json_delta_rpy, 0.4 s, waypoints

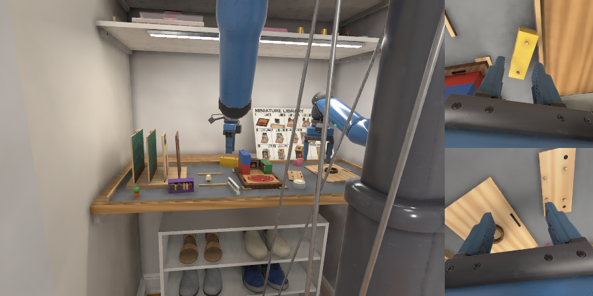R 450 -191 92, -1 0 -100, 37 93 0, 75. L 628 126 88, 0 0 -100, 93 -37 0, 42. Base. Camera -384 322 328, 96 -15 -22, -15 -99 2

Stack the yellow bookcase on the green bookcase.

{"right": {"position": {"x": 0.2, "y": 0.0, "z": -0.1}}, "left": {"position": {"x": 6.4, "y": 0.7, "z": -48.1}, "rotation": {"roll": -0.1, "pitch": -0.2, "yaw": -3.1}}, "base": {"forward": -0.1, "left": 0.0, "turn_left": 0.0}}
